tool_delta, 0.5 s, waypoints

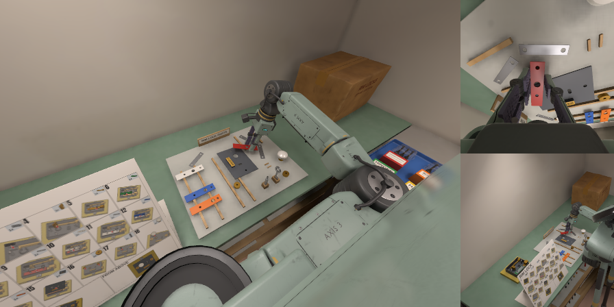R 90 498 500, -26 97 0, 7 2 -100, 25. Base. Head -30 48. Camera 543, 0 74 67, 100 0 0

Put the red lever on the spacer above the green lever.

R501500504500500500491 B500500500
